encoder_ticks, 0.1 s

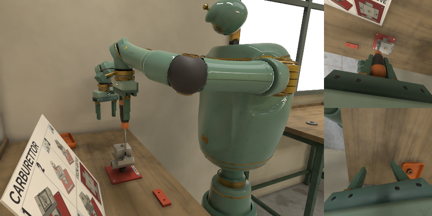R joints 106 41 -111 85 127 -92 128, 536 -260 158, 0 0 -100, 86 51 0, 70. L joints 97 17 -81 88 134 -123 -53, 480 44 241, 0 0 -100, 22 -98 0, 29. Torso joints 370. Base. Camera 554 780 444, -26 -94 -23, -96 26 3
3257,2514,784,3017,3490,1006,3510,70,3152,2238,1123,3046,3574,647,1440,29,370,0,0,2048

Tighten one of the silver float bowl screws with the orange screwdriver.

3257,2514,784,3017,3490,1006,3509,70,3204,2244,1053,3047,3579,727,1704,0,370,0,0,2048
